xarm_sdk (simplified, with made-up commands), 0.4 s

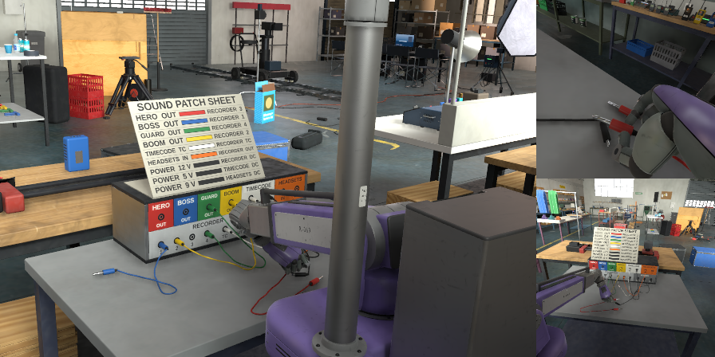R 569 -166 34, 22 -39 -89, -88 -47 -1, 0, tips 18 35 104, 19 60 104, 7 32 71, -8 29 64, -17 31 57. Base. Camera -695 729 751, 81 -51 -28, -52 -85 4
arm.set_servo_cartesian([569.0, -166.5, 33.5, -179.5, -26.9, -61.9])
arm.set_gripper_position(0)
arm.move_thumb(17.7, 35.4, 103.9)
arm.move_index(18.6, 60.0, 104.1)
arm.move_middle(6.8, 32.4, 70.9)
arm.move_ring(-8.0, 28.8, 63.9)
arm.move_little(-17.4, 30.6, 57.1)
base.move(0.0, 0.0, 0.0)

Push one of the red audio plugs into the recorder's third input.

arm.set_servo_cartesian([596.1, -133.5, 48.0, -177.6, -27.0, -47.0])
arm.move_thumb(17.6, 38.4, 101.8)
arm.move_index(19.7, 54.3, 101.0)
arm.move_middle(6.8, 32.5, 71.2)
arm.move_ring(-7.7, 29.1, 63.4)
arm.move_little(-17.0, 30.8, 57.8)
base.move(-0.1, 0.2, 0.0)
